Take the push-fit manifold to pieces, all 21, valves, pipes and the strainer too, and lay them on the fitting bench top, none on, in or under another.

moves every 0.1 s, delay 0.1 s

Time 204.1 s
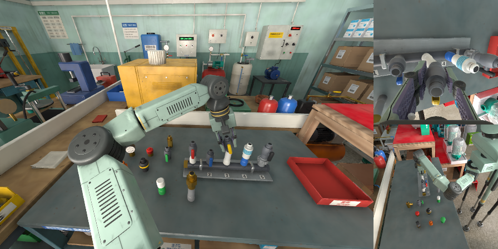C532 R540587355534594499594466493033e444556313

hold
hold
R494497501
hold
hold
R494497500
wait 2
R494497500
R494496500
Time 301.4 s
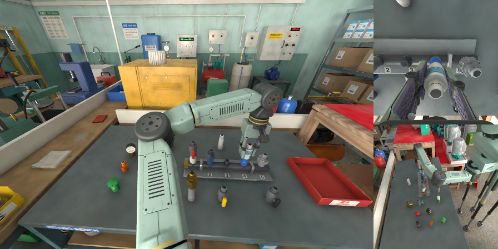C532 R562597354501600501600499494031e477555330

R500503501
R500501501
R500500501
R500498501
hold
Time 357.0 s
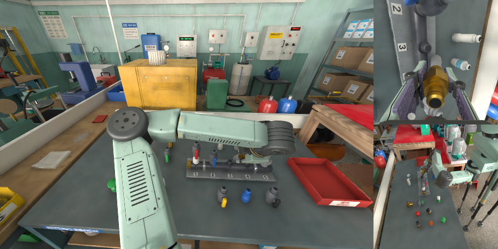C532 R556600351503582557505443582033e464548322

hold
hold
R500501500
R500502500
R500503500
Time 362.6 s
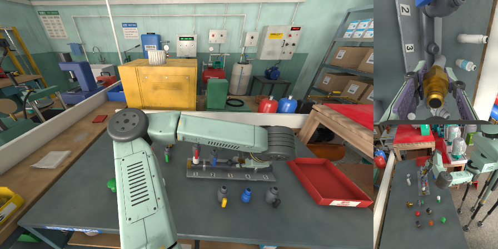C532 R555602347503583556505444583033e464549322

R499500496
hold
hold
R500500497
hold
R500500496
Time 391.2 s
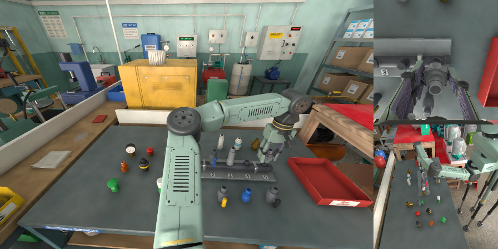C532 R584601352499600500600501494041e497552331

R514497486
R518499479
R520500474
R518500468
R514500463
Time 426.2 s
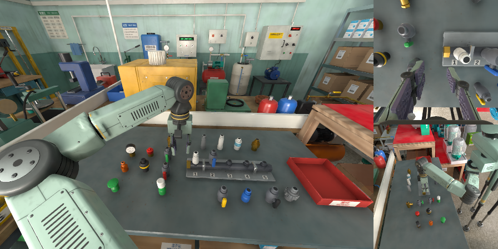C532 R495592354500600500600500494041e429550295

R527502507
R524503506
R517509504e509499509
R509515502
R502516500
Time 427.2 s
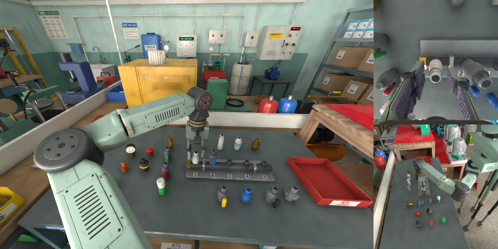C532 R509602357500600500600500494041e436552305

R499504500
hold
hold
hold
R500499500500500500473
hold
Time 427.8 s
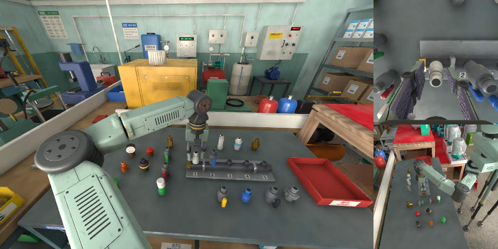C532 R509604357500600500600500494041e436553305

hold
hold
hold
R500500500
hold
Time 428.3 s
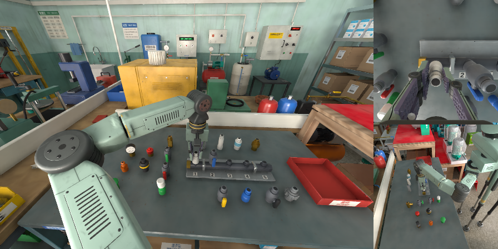C532 R509604357500600500600500494024e436553305

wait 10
R500499500
R500498499
R499497499
R499496499
R500495499
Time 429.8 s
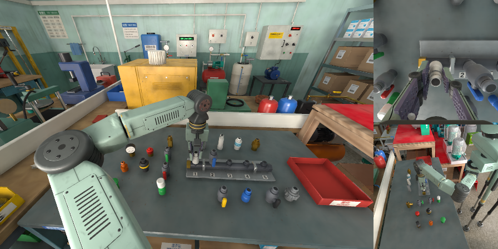C532 R509604357500600500600500494023e436553304

R500494500
R500495500
R500498500
R500497500
R500496500
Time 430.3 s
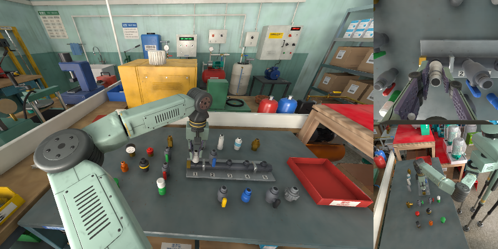C532 R509602357500600500600500494023e436552304

R501495500
R501495500
R500495499
R500495499
R500496500
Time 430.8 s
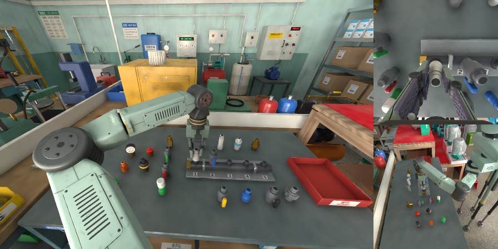C532 R509600357500600500600500494023e437551304

R500498500
hold
hold
R499495502
R499491505
R497494512
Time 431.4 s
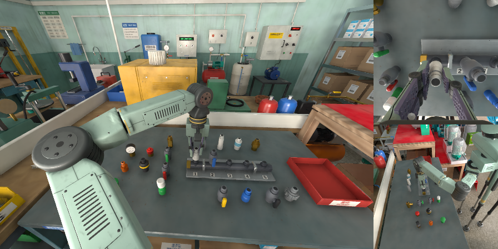C532 R509598357500600500600500494023e437550304

R495498520
R493500528
R491500533
R490500537
R489501542
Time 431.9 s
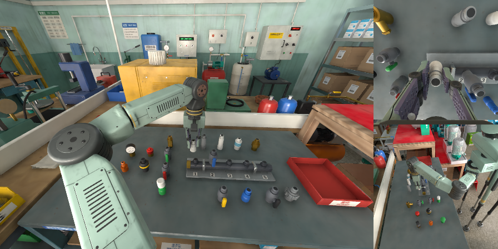C532 R506596369500600499600500494023e441551309

R490503541
R491507535
R492514527
R494521520
R496524512
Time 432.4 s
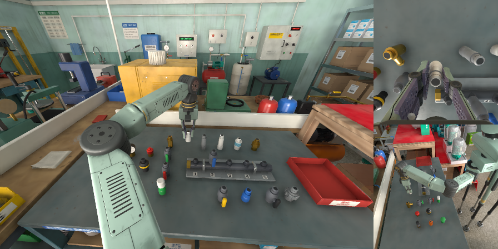C532 R500599389500600499600500494023e449555317

R498523506
R499520502
R500516501
R500511500
R500508500
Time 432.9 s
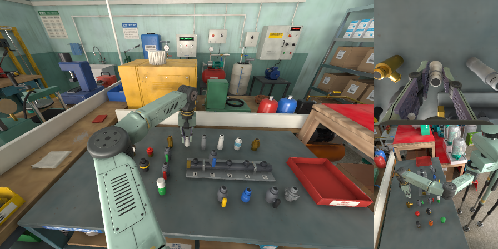C532 R499611393500600500600500494023e449561318

R500504500
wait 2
R500500500
R500501500
R500502500
R500503499
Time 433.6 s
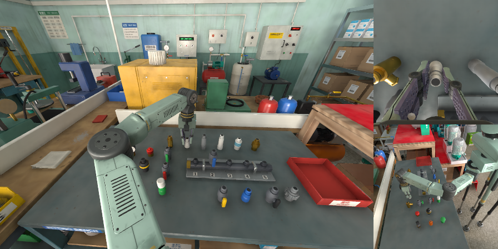C532 R499613393500600500600500494023e449562319

R499503499
R500502500
R500502500
R501502500
R500502500
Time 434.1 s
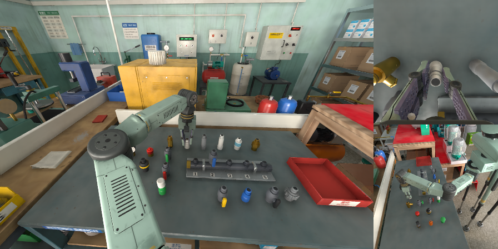C532 R499615392500600500600500494023e448562318

R500502500
R500503500
hold
R500500500
hold
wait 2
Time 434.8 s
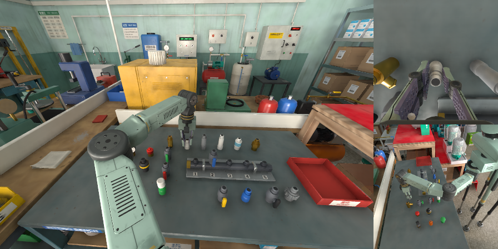C532 R499615392500600500600500494023e448563318

hold
hold
R500500500500500500516
hold
hold
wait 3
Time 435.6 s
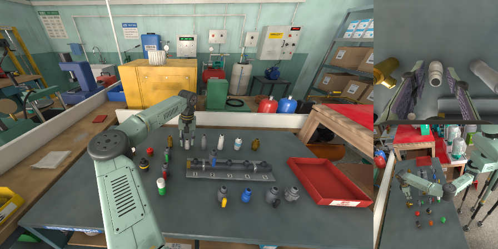C532 R499615392500600500600500494039e448563318

hold
hold
R501494500
R501488500
R500481499
R500475499
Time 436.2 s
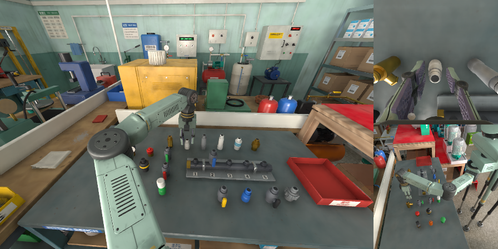C532 R500612392500600500600500494039e449562318

R500467500
R500462500
R506460493
R513463483500500500512
R521477473
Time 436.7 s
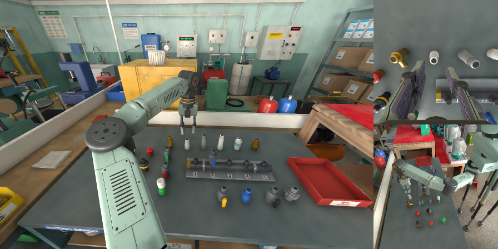C532 R501592390500600500600500494039e452553317

R525491468
R526499466
R526501465
R525501467
R523501470
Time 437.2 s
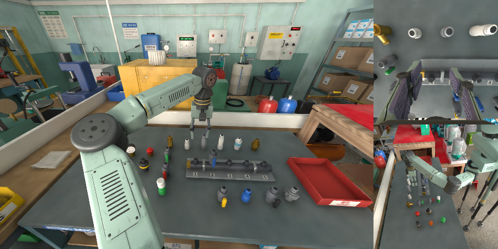C532 R515588372499600501600501494051e449548314

R522501472
R520501475
R518503478
R516507481
R509514489
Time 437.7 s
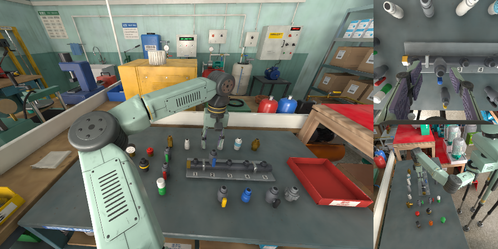C532 R526589358499600501600501494051e449546313

R503520495
R500521499
R499520500
R499518500
R499517500e498504500
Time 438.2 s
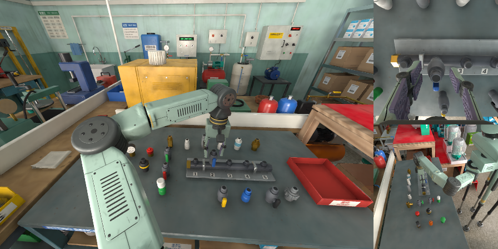C532 R527600356500600500600500494051e448550314

R500514500
R501511500
R501510500
R500508500
hold
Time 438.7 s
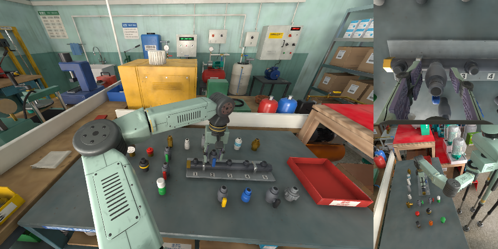C532 R527607356500600500600500494051e447552314

hold
hold
hold
R500500500500500500472
hold
hold
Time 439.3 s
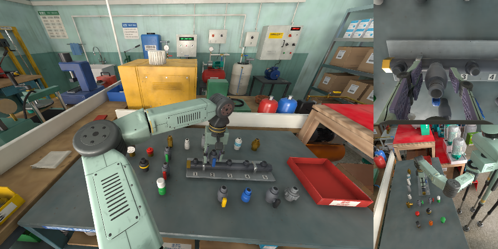C532 R527607356500600500600500494046e447553315

hold
R500501500
hold
hold
hold
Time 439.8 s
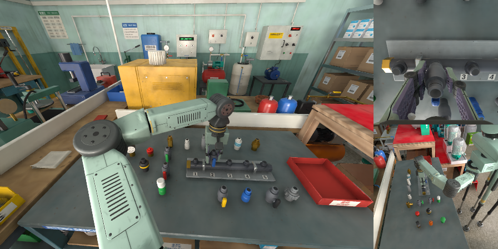C532 R527607356500600500600500494033e447553315

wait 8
R500500500
R501499500
R500498500
hold
R500497500
R500496500
R501495500
R501494500
R501493500
R500492500
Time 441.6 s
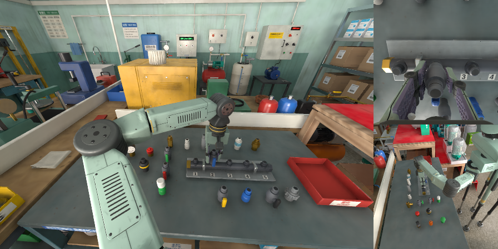C532 R527607356499600500600501494033e448552314

R500491500
R501490500
R501492501
R500495501
R499496500
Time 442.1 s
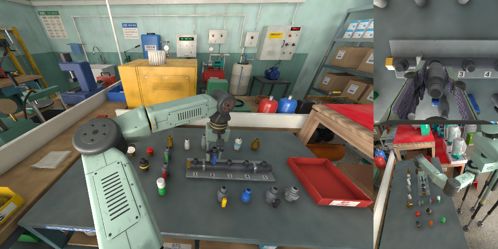C532 R528603356500600500600500494033e448551314

R500496500
hold
R500499500
hold
hold
R500494499
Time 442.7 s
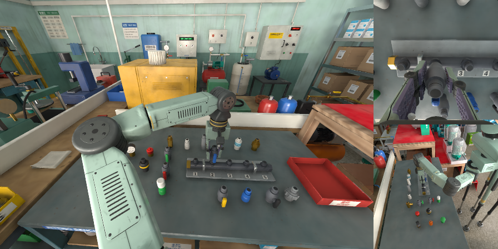C532 R528601356500600500600500494033e448550314

R498490497
R491491490
R484497483
R478499476
R475500470
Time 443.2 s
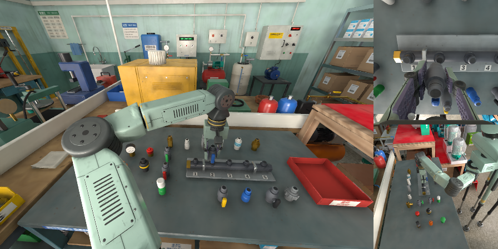C532 R524598352500600501600500494033e444549311

R475499464
R477500459
R483502457
R488506460e482501476
R492515468
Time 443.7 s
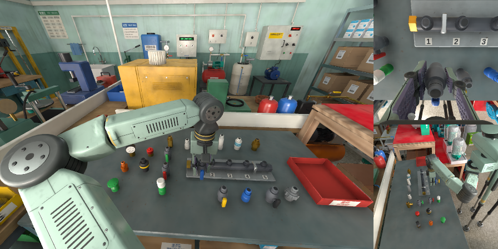C532 R512598332500600501600500494033e430550296

R494524477
R496527487
R498524495
R499520499
R500516500
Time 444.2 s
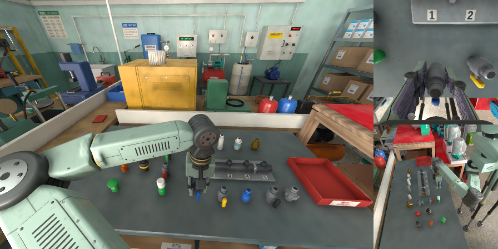C532 R509610321500600500600500494033e424555290

R500511500
R501508500
hold
R500501500
hold
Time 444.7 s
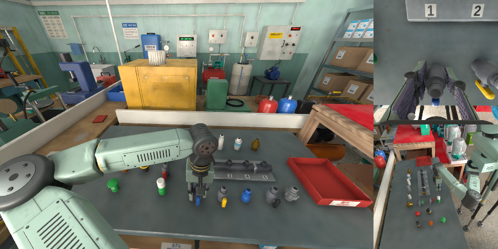C532 R509616321500600500600500494033e424558291

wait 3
R500501501
R500502501
R500503501
hold
R500502500
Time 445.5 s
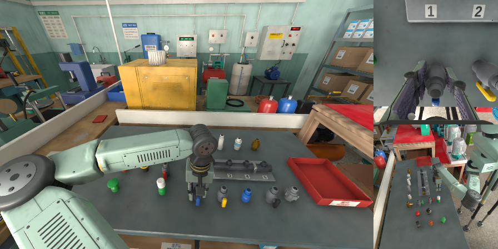C532 R509617322500600500600500494033e424558291

R500502500
R500502500
R500502500
R500503500
R500503500
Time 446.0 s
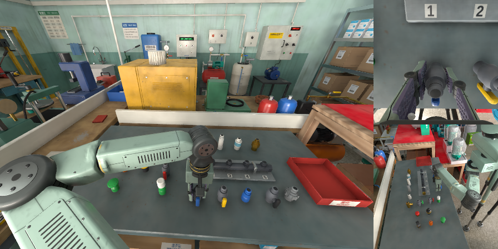C532 R509618322500600500600500494033e424559291

R500500500
hold
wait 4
R500500500500500500517
hold
hold
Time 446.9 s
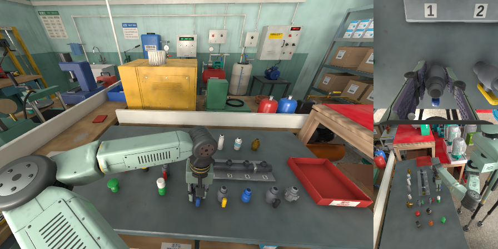C532 R509618322500600500600500494034e424559291

hold
hold
hold
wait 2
R500495500
R501489500
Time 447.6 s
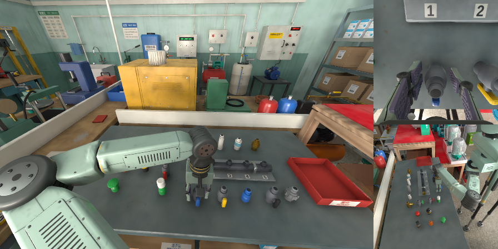C532 R509618322500600500600500494050e424559291

R501482501
R501476501
R499470501
R494467502
R483474503
